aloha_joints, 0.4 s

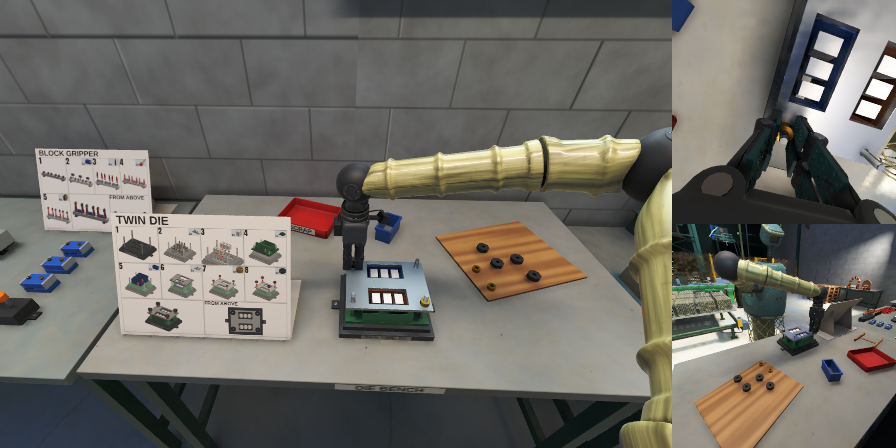R joints 108 34 69 111 -80 -75 -15, 675 -53 117, 0 0 -100, -100 4 0, 17. Torso joints 638. Base. Camera 137 -2 659, 79 -1 -62, -1 -100 0
[1.877, 0.595, 1.202, 1.934, -1.396, -1.308, -0.259, 0.16, 0.638, 0.000, 0.000, 0.000]

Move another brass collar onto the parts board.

[1.882, 0.596, 1.203, 1.934, -1.390, -1.310, -0.261, 0.10, 0.638, 0.000, 0.000, 0.000]
